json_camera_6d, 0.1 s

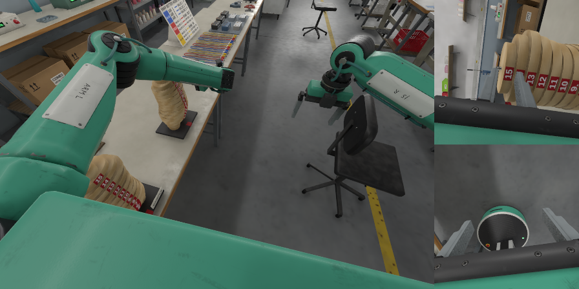R 326 -93 575, 0 60 80, 95 24 -18, 110. L -154 -306 728, -88 -27 40, 15 63 76, 26. Base. Camera 1458, 0 -60 -80
{"right": {"position": [0.326, -0.093, 0.575], "rotation": [0.301, -0.760, 0.576, 0.954, 0.242, -0.178], "gripper": 0.110}, "left": {"position": [-0.154, -0.306, 0.728], "rotation": [0.457, -0.729, 0.509, 0.150, 0.627, 0.764], "gripper": 0.026}, "base": [0.000, 0.000, 0.000]}

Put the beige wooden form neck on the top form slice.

{"right": {"position": [0.326, -0.093, 0.575], "rotation": [0.301, -0.760, 0.576, 0.954, 0.242, -0.179], "gripper": 0.110}, "left": {"position": [-0.157, -0.303, 0.714], "rotation": [0.446, -0.750, 0.489, 0.212, 0.620, 0.756], "gripper": 0.026}, "base": [0.000, 0.000, 0.000]}
